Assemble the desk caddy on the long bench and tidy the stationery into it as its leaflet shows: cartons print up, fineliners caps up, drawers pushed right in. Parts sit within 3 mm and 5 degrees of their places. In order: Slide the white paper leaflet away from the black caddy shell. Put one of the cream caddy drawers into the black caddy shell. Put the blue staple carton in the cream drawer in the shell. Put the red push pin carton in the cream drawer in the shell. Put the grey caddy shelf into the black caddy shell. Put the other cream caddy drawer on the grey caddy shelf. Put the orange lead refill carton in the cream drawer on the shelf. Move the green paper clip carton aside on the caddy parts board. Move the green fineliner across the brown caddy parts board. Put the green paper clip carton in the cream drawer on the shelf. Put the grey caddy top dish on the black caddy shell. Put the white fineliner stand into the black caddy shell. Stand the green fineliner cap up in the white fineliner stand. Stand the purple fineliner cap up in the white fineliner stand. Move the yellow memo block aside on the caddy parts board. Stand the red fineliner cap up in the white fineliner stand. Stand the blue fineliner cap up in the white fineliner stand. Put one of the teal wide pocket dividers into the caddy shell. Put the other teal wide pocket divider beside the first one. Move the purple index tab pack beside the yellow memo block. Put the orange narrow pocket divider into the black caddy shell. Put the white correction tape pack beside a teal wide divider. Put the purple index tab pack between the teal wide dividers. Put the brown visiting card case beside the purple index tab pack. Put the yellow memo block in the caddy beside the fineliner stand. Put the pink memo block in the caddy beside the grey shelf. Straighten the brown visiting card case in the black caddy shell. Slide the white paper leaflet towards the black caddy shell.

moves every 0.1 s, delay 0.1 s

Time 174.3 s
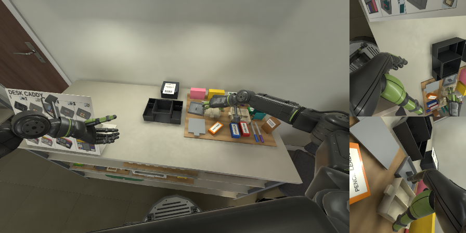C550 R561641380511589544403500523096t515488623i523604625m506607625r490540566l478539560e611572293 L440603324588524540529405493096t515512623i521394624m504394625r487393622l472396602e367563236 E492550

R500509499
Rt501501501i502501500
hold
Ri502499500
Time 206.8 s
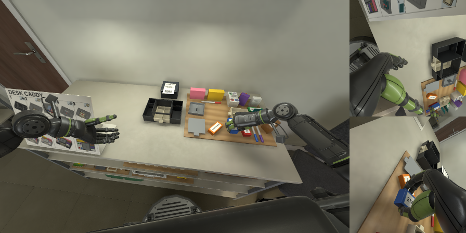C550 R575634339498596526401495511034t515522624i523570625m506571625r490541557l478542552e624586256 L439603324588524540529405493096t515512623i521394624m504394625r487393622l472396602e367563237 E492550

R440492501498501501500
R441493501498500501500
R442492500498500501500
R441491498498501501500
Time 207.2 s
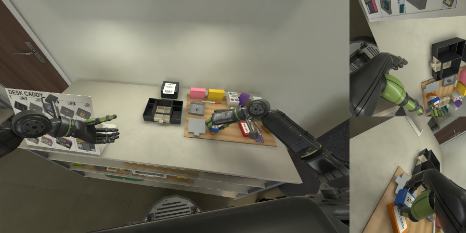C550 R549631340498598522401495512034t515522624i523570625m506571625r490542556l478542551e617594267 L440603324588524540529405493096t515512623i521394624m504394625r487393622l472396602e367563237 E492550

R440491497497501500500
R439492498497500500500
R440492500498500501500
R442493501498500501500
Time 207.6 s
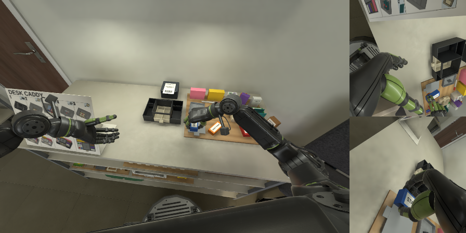C550 R522628340498598517401496513034t515522624i523570625m506571625r490542556l478542551e602602281 L440603324588524540529405493096t515512623i521394624m504394625r487393622l472396602e367563236 E492550

R441494501497500501500
R441496500497501501500
R440497498498501501500
R441498497498500501500
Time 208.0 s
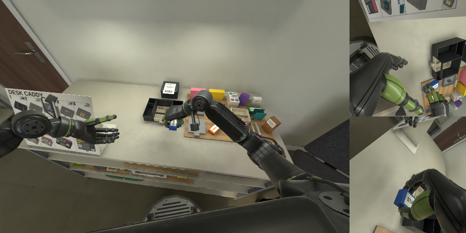C550 R493626340497599512401496514034t515522624i523570625m506571625r490542556l478542551e576607295 L440603324588524540529405493096t515512623i521394624m504394625r487393622l472396602e368563236 E492550

R446501499498500501500
R457506503
R475514507
R491518509500500501500
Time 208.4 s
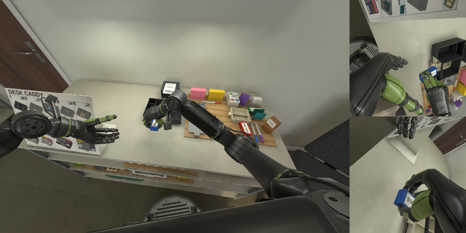C550 R474628341497599510401496514034t515522624i523570625m506571625r490542556l478542551e562606299 L440603324588524540529405493096t515512623i521394624m504394625r487393622l472396602e368563236 E492550

R500513507
hold
hold
hold
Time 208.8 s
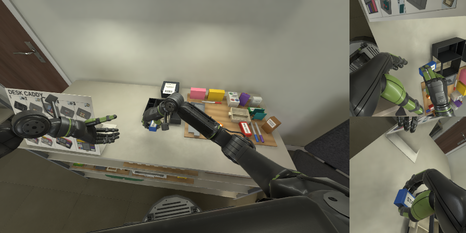C550 R473633343496599510401495514034t515522624i523570625m506571625r490542556l478542551e559607299 L440603324588524540529405493096t515512623i521394624m504394625r487393622l472396602e368563236 E492550

hold
hold
hold
R503499500
hold
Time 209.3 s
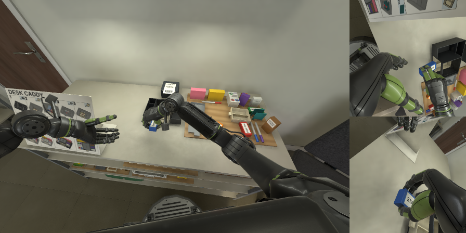C550 R473633344496599510401495514034t515522624i523570625m506571625r490542556l478542551e559607299 L440603324588524540529405493096t515512623i521394624m504394625r487393622l472396602e368563236 E492550

hold
R501498499
hold
R501499502501500500500
R501500508502501499500
R501500510502501499500
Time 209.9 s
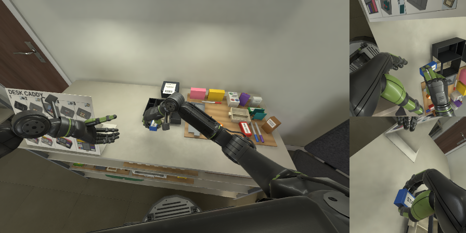C550 R473633346497599511401496515034t515522624i523570625m506571625r490542556l478542551e559606299 L440603324588524540529405493096t515512623i521394624m504394625r487393622l472396602e368563236 E492550

R502499508
R503500508
R503501510
R502501509
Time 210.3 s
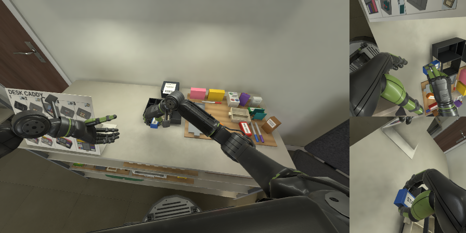C550 R474634349498599512401496515034t515522624i523570625m506571625r490542556l478542551e558605300 L440603324588524540529405493096t515512623i521394624m504394625r487393622l472396602e368563236 E492550

R502499504
hold
R501499499501500500500
hold
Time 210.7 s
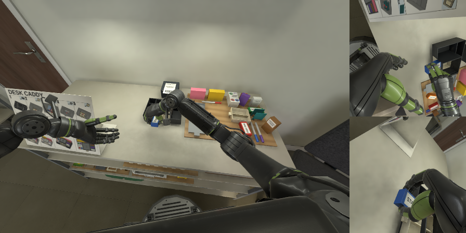C550 R474634351498599512401496515034t515522624i523570625m506571625r490542556l478542551e558605301 L440603324588524540529405493096t515512623i521394624m504394625r487393622l472396602e368563236 E492550

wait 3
R500498498
hold
R501499499
hold
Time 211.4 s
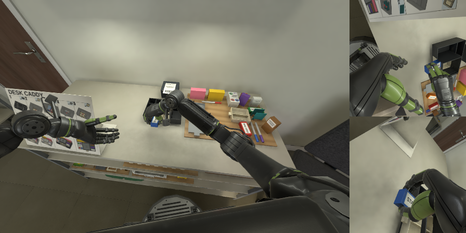C550 R474634351498599513401496515034t515522624i523570625m506571625r490542556l478542551e558605301 L440603324588524540529405493096t515512623i521394624m504394625r487393622l472396602e368563236 E492550

hold
R502499506498500500500
R503500514497500500500
R504501516497501501500
R504501515497501501500
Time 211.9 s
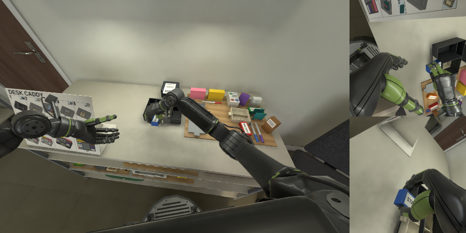C550 R474635354498599510401496515034t515522624i523570625m506571625r490542556l478542551e556603302 L440603324588524540529405493096t515512623i521394624m504394625r487393622l472396602e368563236 E492550

R503501516498500500500
R503501515499500500500
R502501509
R502499502
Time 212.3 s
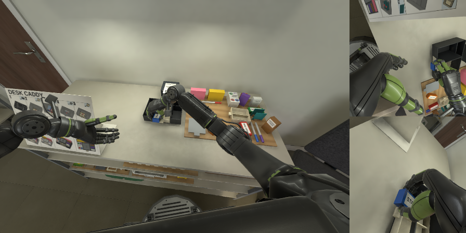C550 R475636361497600506401496516034t515522624i523570625m506571625r490542556l478542551e553600305 L440603324588524540529405493096t515512623i521394624m504394625r487393622l472396602e368563236 E492550

hold
hold
R501499500t501516496i500492498m500492497r500501500
Rt500506499i500497499m500497499r500501500
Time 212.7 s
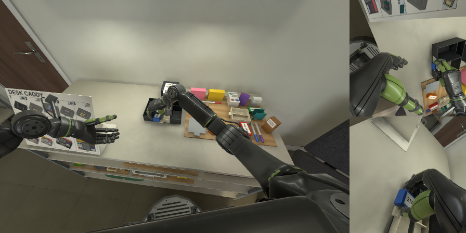C550 R476636362497600506401496516034t515522624i523570625m506571625r490542556l478542551e553600305 L440603324588524540529405493096t515512623i521394624m504394625r487393622l472396602e368563236 E492550

Rt500499500i500501500m500501500r500499500
Rt500497500i499503500m500503500r500499500
Rt500496500i499505500m500505500
Rt500493500i500509500m500509500r500499504l500499504
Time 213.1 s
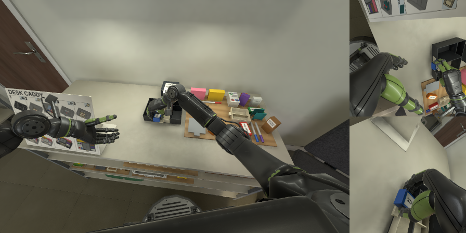C550 R475636362497600506401496516038t515519624i523572625m506572625r490542556l478542551e553600305 L440603324588524540529405493096t515512623i521394624m504394625r487393622l472396602e368563236 E492550

Rt500495500i501506500m500509500l500499503
Rm500508500r500499507l501498506
Rm500502500l501500503
Rt501500500m500498500r500500504l500500503
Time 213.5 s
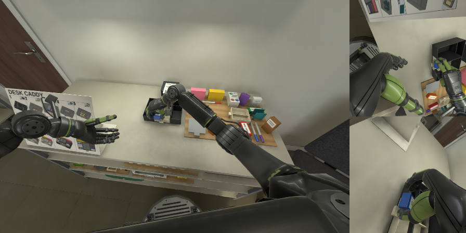C550 R476636362497600506401496516052t514514624i524579625m506582625r490541561l478540555e553600305 L440603324588524540529405493096t515512623i521394624m504394625r487393622l472396602e368563236 E492550

R501499498l500500502
R500497493r500500502
R500496489502500500500m500499500
R501496489507500499500l500500501
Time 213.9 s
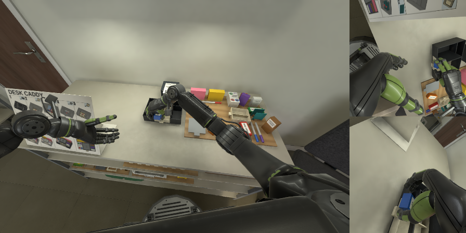C550 R475636361497600506401496516051t515514624i524579625m506580625r490541565l478540558e553600305 L440603324588524540529405493096t515512623i521394624m504394625r487393622l472396602e368563236 E492550

R502498491511500498500
R501498492514500497500
R501498492516500496500l501499501
R501499492516500496500
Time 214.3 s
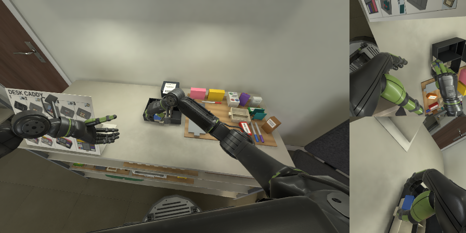C550 R475635357501597525401497515051t515514624i524579625m506580625r490541566l478540559e559605301 L440603324588524540529405493096t515512623i521394624m504394625r487393622l472396602e368563236 E492550

R501499492516500497500
R502498491516499497500
R502499491516499497500
R502499492515500497500
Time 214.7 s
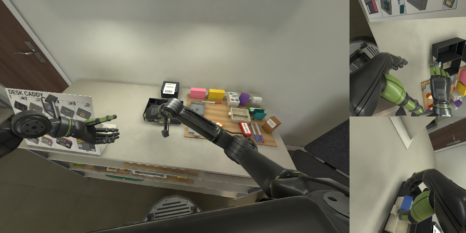C550 R476634355506588548401499514051t515514624i524579625m506580625r490540566l479539560e563609296 L440603324588524540529405493096t515512623i521394624m504394625r487393622l472396602e368563236 E492550

R502500493514500497500
R502500495512500498500
R502499496509500498500
R502499497505500499500
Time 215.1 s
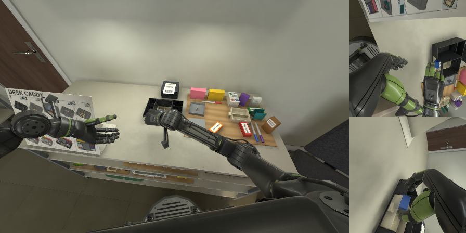C550 R476634353509577563401500514051t515514624i524579625m506580625r490540566l479539560e564611293 L440603324588524540529405493096t515512623i521394624m504394625r487393622l472396602e368563236 E492550

hold
hold
hold
Rt500507500i500493500m500493500
Rt500512500i500488500m500488500
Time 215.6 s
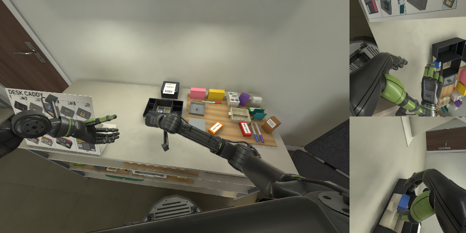C550 R477634353510575566401500514051t515514624i524579625m506579625r490540566l479539560e564612292 L440603324588524540529405493096t515512623i521394624m504394625r487393622l472396602e368563236 E492550

Rt500512500i500488500m500488500
Rt500511500i500488500m500488500
Rt500510500i500488500m500488500
Rt500510500i500494500m500494500
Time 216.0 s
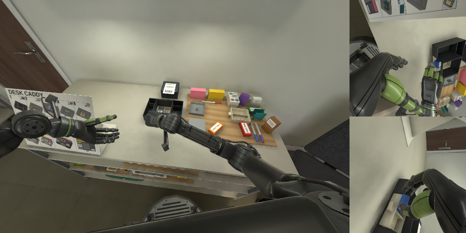C550 R477634353510575566401500514021t515528624i524564626m506564626r490540566l479539560e564612292 L440603324588524540529405493096t515512623i521394624m504394625r487393622l472396602e368563236 E492550

Rt500503500i500495500m500495500
Rt500504500
Rt500504499i499496499m500496499l500500499
Rt500501500i499499500m500499500l500501500
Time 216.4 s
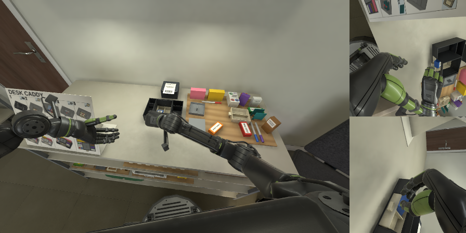C550 R477634353510575566401500514008t515535625i524557626m506558626r490540566l479539560e564612292 L440603324588524540529405493096t515512623i521394624m504394625r487393622l472396602e368563236 E492550

R501499501t499501500l500501500
R502502506i500501500m500501500l500500501
R502505510
R502508511
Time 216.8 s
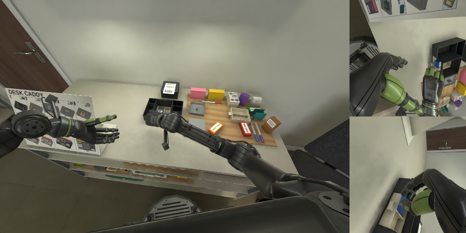C550 R477635355510575566401500514006t515536624i523557625m506557625r490540566l479539560e564612293 L440603324588524540529405493096t515512623i521394624m504394625r487393622l472396602e368563236 E492550

R503509510
R503509511
R503507512
R502505511
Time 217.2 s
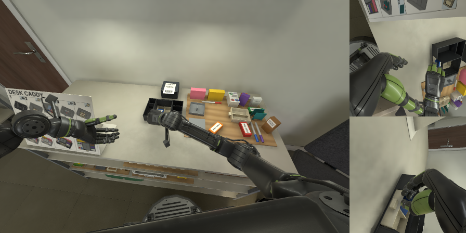C550 R477639360510575566401500514006t515537624i523557625m506557625r490540566l479539560e564611293 L440603324588524540529405493096t515512623i521394624m504394625r487393622l472396602e368563236 E492550

R502503509
hold
R501499500
hold
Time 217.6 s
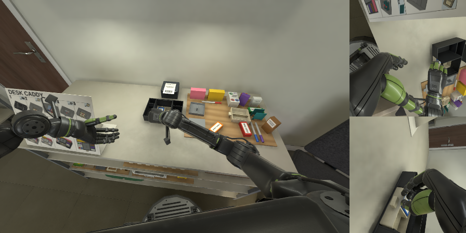C550 R478641363510575566401500514006t515537624i523557625m506557625r490540566l479539560e563610294 L440603324588524540529405493096t515512623i521394624m504394625r487393622l472396602e368563236 E492550

hold
R500493491
R499486483
R499477482
R499471486
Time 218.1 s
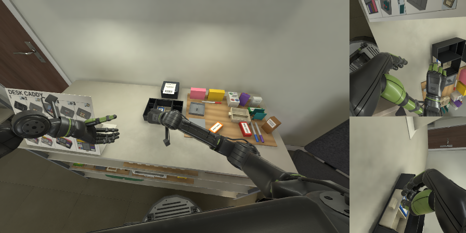C550 R477638359509575566401500514006t515537624i523557625m506557625r490540566l479539560e564611294 L440603324588524540529405493096t515512623i521394624m504394625r487393622l472396602e368563236 E492550

R499471490
R499477493
R500486496
R501495498
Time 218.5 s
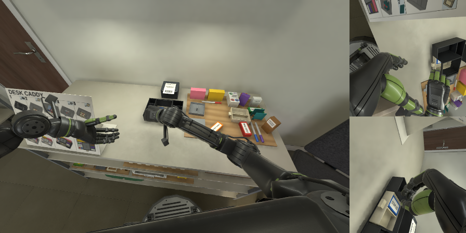C550 R476626355509574566401500514006t515537624i523557625m506557625r490540566l479539560e564609296 L440603324588524540529405493096t515512623i521394624m504394625r487393622l472396602e368563236 E492550

hold
R501499499
R502499499t500494500i500506500m500506500
R510496499495503498500t500482500i500517500m500518500
R520493498489507497500t500478500i500521500m500519500
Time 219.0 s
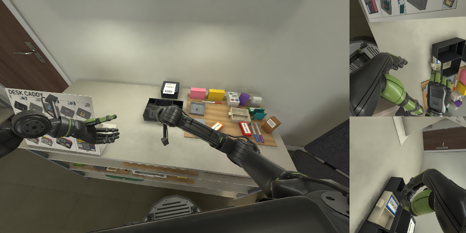C550 R477626355510575565401501515012t515534624i523560625m506560625r490540566l479539560e564609296 L440603324588524540529405493096t515512623i521394624m504394625r487393622l472396602e368563236 E492550

R530491498483510496500i500517500m500517500
R538491498478512495500
R546492498474513496500m500504500
R553495497472512498500
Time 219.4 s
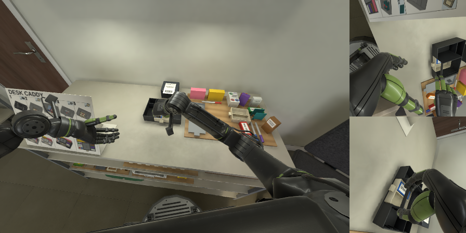C550 R492623353524589539405513528051t515514624i523580625m506580625r490540566l479539560e566605300 L440603324588524540529405493096t515512623i521394624m504394625r487393622l472396602e368563236 E492550

R558499494473508501500
R562502491475505504500e532499491
R565505491482500508500e540503481
R568507493489496513500e547503473
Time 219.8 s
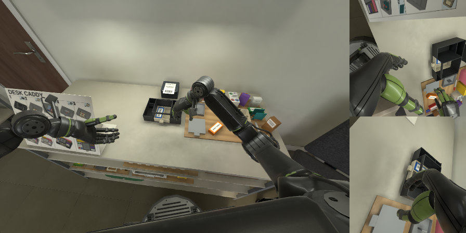C550 R517623349522597501407521531052t515513624i523580625m506580625r490540566l479539560e577602299 L440603324588524540529405493096t515512623i521394624m504394625r487393622l472396602e368563236 E492550

R567507495497493515500e548502466
R565507496504492514500
R565507496511492512500
R565506495516492510500
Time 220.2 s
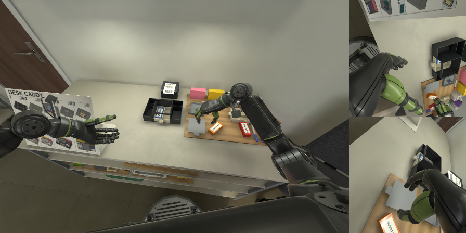C550 R545627347501600502402501520052t515513624i523580625m506580625r490540566l479539560e597603284 L440603324588524540529405493096t515512623i521394624m504394625r487393622l472396602e367563236 E492550

R564505494518492507500
R562506495519493503500e523496460
R563507494519495499500e518497463
R563508493517496495500e515495466
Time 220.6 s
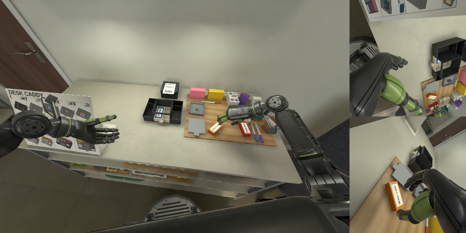C550 R572630346490595529401488508052t515513624i523580625m506580625r490540566l479539560e612601264 L440603324588524540529405493096t515512623i521394624m504394625r487393622l472396602e367563236 E492550

R559510492514497493500
R551511492511498493500
R538511493508499493500
R525509494505500494500
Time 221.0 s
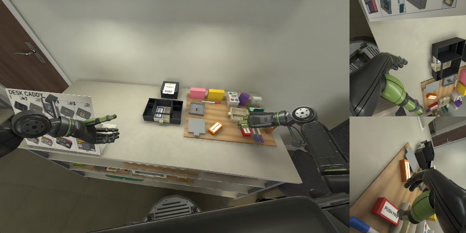C550 R597634343497588547400496502052t515513624i523580625m506580625r490540566l479539560e617600251 L439602325588524540529405493096t515512623i521394624m504394625r487393622l472396602e367563237 E492550

R512505497502500496500
hold
hold
R499499499500500500500
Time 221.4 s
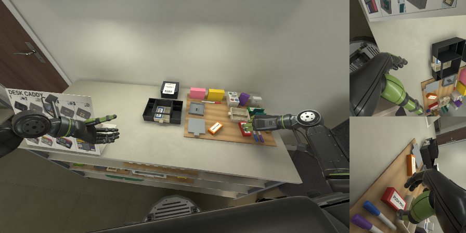C550 R602636342501587550400500502052t515513624i523580625m506580625r490540566l479539560e617599248 L440603325588524540529405493096t515512623i521394624m504394625r487393622l472396602e367563237 E492550

hold
R498502498
R498507497
R498514498
R499519499
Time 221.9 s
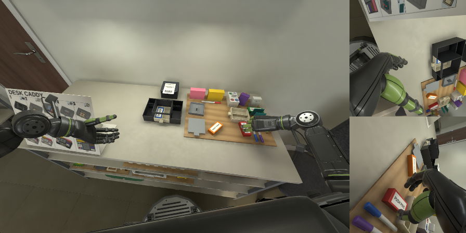C550 R602638342501587550400500502052t515513624i523580625m506580625r490540566l479539560e617600248 L440603324588524540529405493096t515512623i521394624m504394625r487393622l472396602e367563237 E492550

R500519499
R499515499
R499507499
R500501499
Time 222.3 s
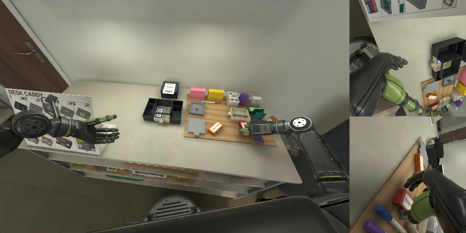C550 R601646342501587550400500502052t515513624i523580625m506580625r490540566l479539560e614603248 L440603324588524540529405493096t515512623i521394624m504394625r487393622l472396602e367563237 E492550

hold
hold
Rt500506500i500495500m500495500
hold
Rt500506500i500495500m500495500
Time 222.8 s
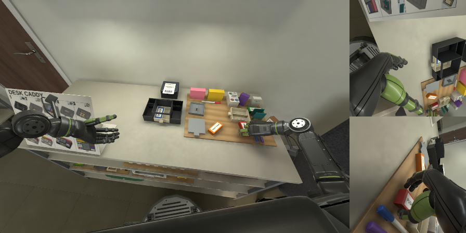C550 R602646342501587550400500502044t515517624i523577625m506577625r490540566l479539560e614603248 L440603324588524540529405493096t515512623i521394624m504394625r487393622l472396602e367563237 E492550

Rt500504500i500495500m500495500
Rt500504500i500495500m500495500
Rt500504500i500495500m500495500
Rt500499500i501500500m500498500
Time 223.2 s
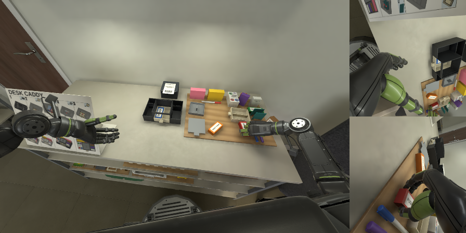C550 R602646342501587550400500502037t515520625i523572625m506572625r490540566l479539560e614603248 L440603324588524540529405493096t515512623i521394624m504394625r487393622l472396602e367563237 E492550

Rt501508499i500497500m500497499r500500499l500500499
Rt502517496i499494498m500494497r500500497l500500497
Rt502523494i499490498m500491497l501500497
R500497500m500490497r500500497
R500489499i499488498m499489497r500500497l501501497
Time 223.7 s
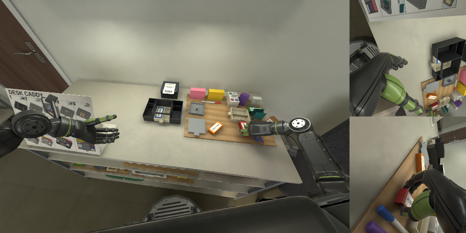C550 R602646342501587550400500502034t515523624i524572625m507572625r490540563l479539557e614603248 L440603324588524540529405493096t515512623i521394624m504394625r487393622l472396602e367563237 E492550

R500480498
R500475499r500500497l500500498
R499475500r500500497l500500498
R499483500
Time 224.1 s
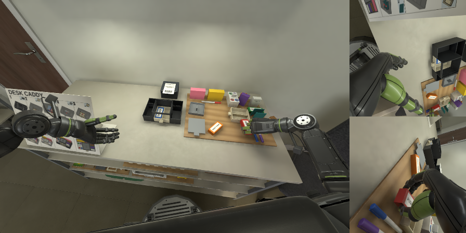C550 R602639342501587550400500502033t515523624i524571626m506571625r490540560l479540555e616601248 L440603324588524540529405493096t515512623i521394624m504394625r487393622l472396602e367563237 E492550

Rr500501497l500501498
hold
hold
Rr499501499l500501499
